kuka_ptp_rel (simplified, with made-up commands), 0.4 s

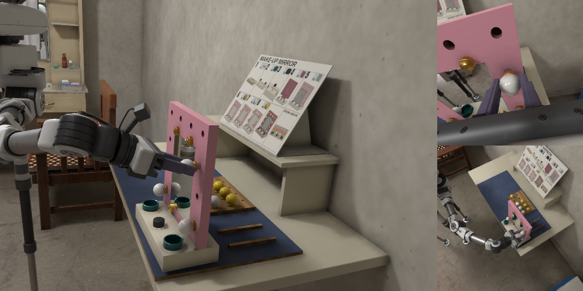R joints 76 83 -61 50 -55 68 -62, 828 -453 237, 84 43 -34, 46 -89 0, 32. Torso joints 549. Base. Camera 909 -1170 501, -2 96 -28, 100 4 7

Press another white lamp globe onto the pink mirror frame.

PTP_REL {A1 -0.82, A2 0.12, A3 -0.10, A4 -0.24, A5 -0.19, A6 -0.58, A7 0.26}
GRIP(22.5)
